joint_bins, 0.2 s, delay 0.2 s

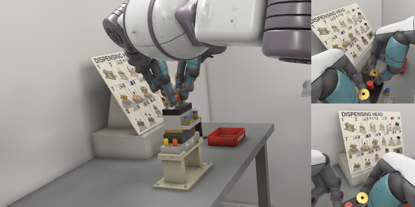R joints 141 4 -90 89 61 -93 128, 795 246 233, 25 32 -91, 80 -60 1, 9, tips 20 37 153, 24 78 154, 9 56 79. L joints -25 120 66 85 136 -62 -14, 788 318 234, -24 -33 -91, -80 60 -1, 8, tips 21 -38 152, 23 -78 154, 9 -56 79. Torso joints 278. Camera 200 1113 404, 61 -77 -18, -79 -60 -11

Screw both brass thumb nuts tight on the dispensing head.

128 128 128 128 128 128 126 18 126 121 128 127 134 129 128 128 128 129 128 127 128 127 128 131 16 128 134 129 127 121 130 128 128 129 128
